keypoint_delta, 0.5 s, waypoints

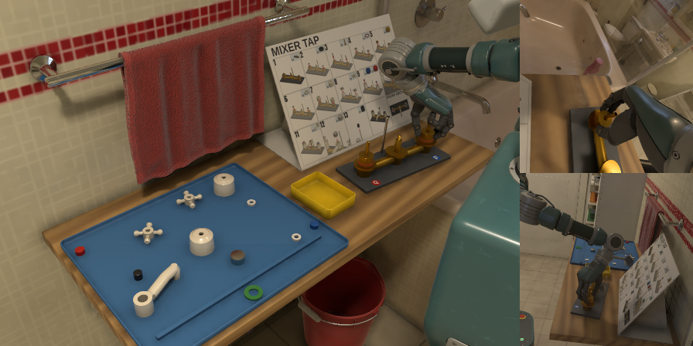R 418 634 1087, 0 100 0, 100 0 -8, 26, tips 16 26 124, 24 66 125, 6 67 125, -10 43 56, -22 41 51. Base. Camera 698, 0 57 82, 100 -1 0

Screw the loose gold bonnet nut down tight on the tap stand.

R500500500517500509482500488t504531489i497485495m499486494r500500500l500500500 B500500500
